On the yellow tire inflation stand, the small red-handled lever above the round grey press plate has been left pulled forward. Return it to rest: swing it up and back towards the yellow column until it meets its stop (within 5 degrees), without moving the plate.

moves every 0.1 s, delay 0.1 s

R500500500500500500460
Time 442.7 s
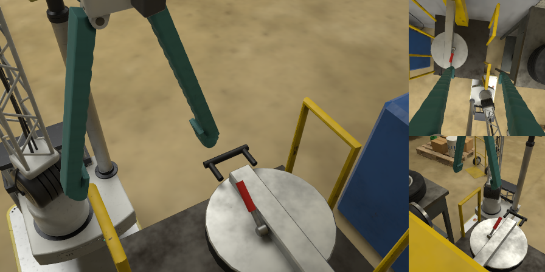C547 R477617347500600500412500452190e386562422

R507501503499500499460
R519502508498500499460
R530504513496500498500
R540506516496500497460
R543508517496500496460
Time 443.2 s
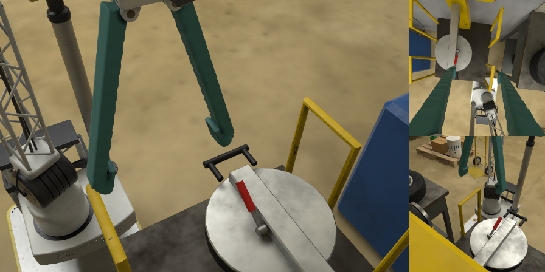C547 R486618351501600495412499452175e387562423

R547512516495500496460
R545515515495499495460
R545519513496499495460
R537522509497500495460
R529525505497500495460
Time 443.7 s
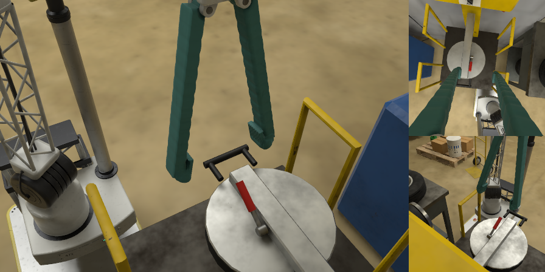C547 R510626358505599485412497452131e393563423

R516522501498499495460
R507517498499499496500
R502510498499500497500
hold
hold
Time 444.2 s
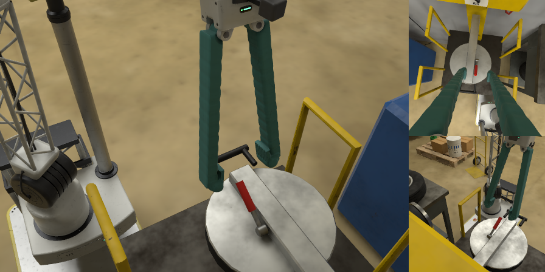C547 R517635358509598482412499452086e392563425

hold
hold
R501513500500500500460
R503527500500500500460
R505532500500500500460
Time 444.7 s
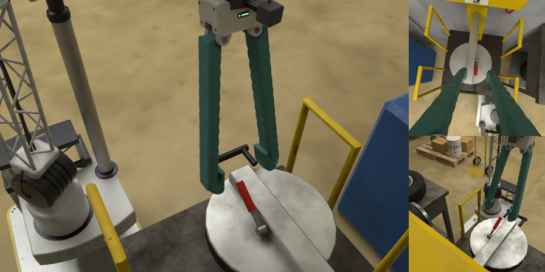C547 R517639358510598482412500452086e391562425

R504528499500500499460
R503521498500499499460
R501512499500499499460
R500505500500500500460
R499502500500500500461
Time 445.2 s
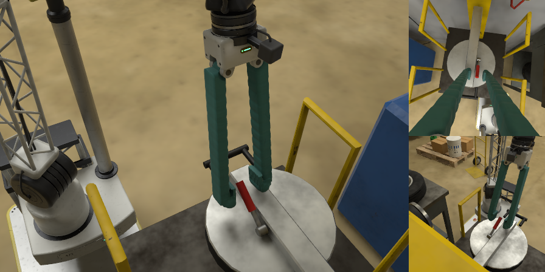C547 R519650358510598482412500452046e390562425

hold
hold
hold
hold
R502492496
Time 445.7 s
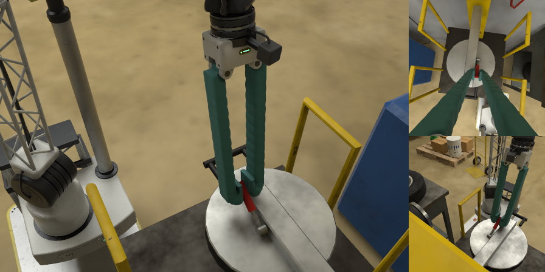C547 R519651358510598482412500452014e390562426

R504484492
R506480488
R508479485
R510481482
R511483480
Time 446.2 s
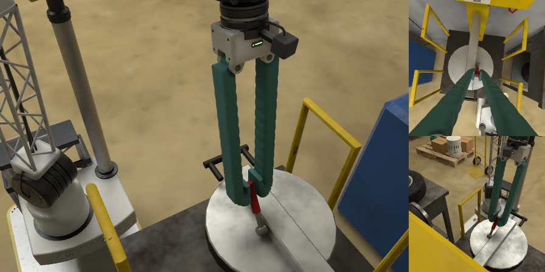C547 R522643352509598483412500452015e396563422

R511487480499500499500
R510490480
R508492483
R506494487
R503495493
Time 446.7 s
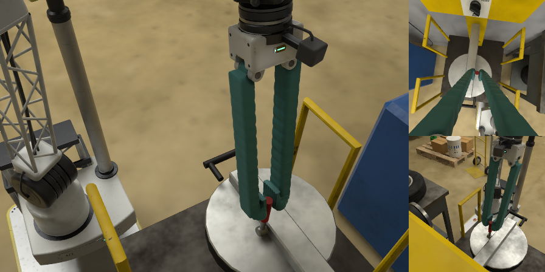C547 R527639343509598483412500452015e404565417

hold
hold
hold
R500498498500500500540
R501497497500500500540
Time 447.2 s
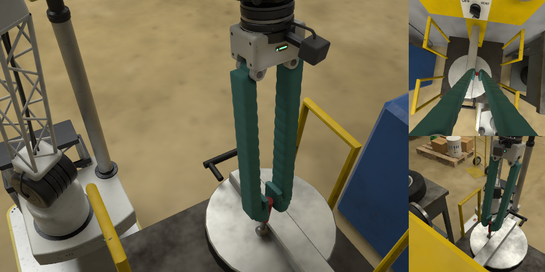C547 R527638342510598482412500452014e405565417

R501495497499500500540
R500492498499500500540
R499487501500500500540
R498480502500500500540
R496472506500500500540
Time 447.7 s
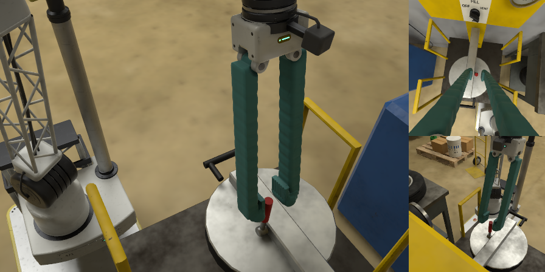C547 R527633341510598482412500452042e406565416

R495468511500500500540
R491468518500500500540
R486473525500500500540
R482480530500500500540
R482487529501500501540
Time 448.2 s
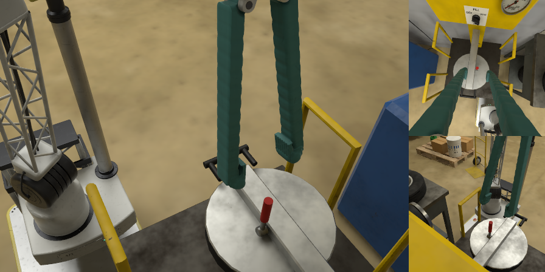C547 R522618350511598481413500452087e404565418

R486493523501500501540
R492496515501500501540
R496498507501500500540
R500500501501500500540
R499500500501500500540
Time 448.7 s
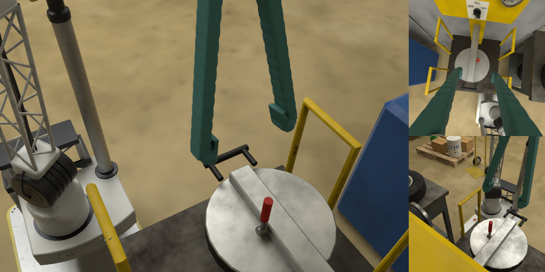C547 R517615359510598481413500452132e397563423

R500500500501500501540
R500499500500500500540
R501500500500500500536
R499500500
hold
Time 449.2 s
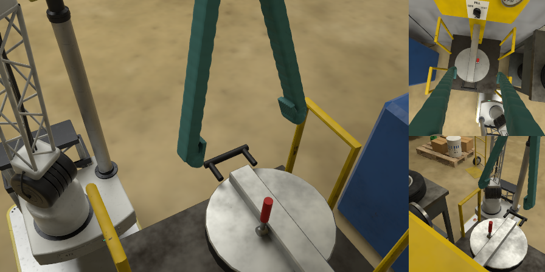C547 R518615359510598482413500452177e397563423

hold
hold
hold
hold
hold
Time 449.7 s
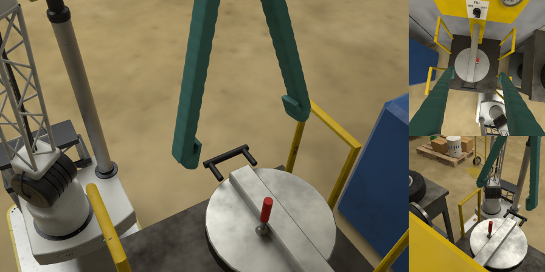C547 R517615359510598482413500452190e397563423

hold
hold
hold
hold
hold
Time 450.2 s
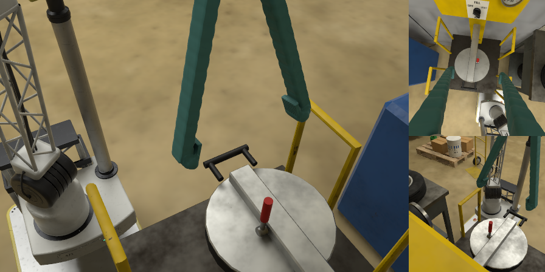C547 R517615359510598482413500452190e397563423

done
